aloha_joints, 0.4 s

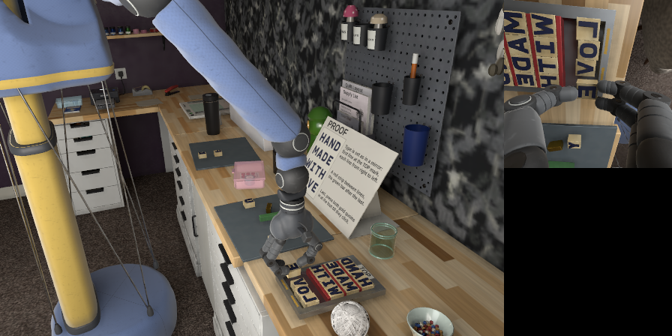R joints 71 83 -123 80 -38 5 -82, 418 -871 794, 0 0 -100, -99 14 0, 28, tips 0 -27 159, 15 23 160, -15 23 160. Torso joints 933. Base. Camera -36 -1573 1460, 41 82 -41, 89 -46 -4
[1.243, 1.455, -2.153, 1.404, -0.667, 0.091, -1.424, 0.18, 0.000, -0.027, 0.159, 0.015, 0.023, 0.160, -0.015, 0.023, 0.160, 0.933, 0.000, 0.000, 0.000]

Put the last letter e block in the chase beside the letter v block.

[1.226, 1.446, -2.154, 1.400, -0.646, 0.082, -1.404, 0.09, 0.000, -0.018, 0.155, 0.015, 0.015, 0.157, -0.015, 0.016, 0.158, 0.933, 0.000, 0.000, 0.000]
